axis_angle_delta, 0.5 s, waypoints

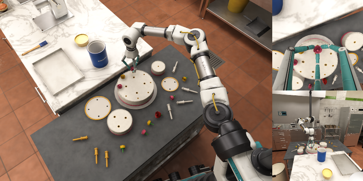R 217 -808 123, 0 0 -100, -88 47 0, 27, tips 0 -19 199, 17 10 199, -18 10 199. Base. Camera 398 22 1258, -12 -50 -86, -96 28 -3

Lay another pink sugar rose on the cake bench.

position: 0.0 0.0 0.7; rotation: 0.80 0.54 0.24 0.2; gripper: 1.2; thumb: 0.0 0.9 -0.2; index: -1.3 -0.7 -0.4; middle: 1.2 -0.7 -0.4
base: 0.0 0.0 0.0
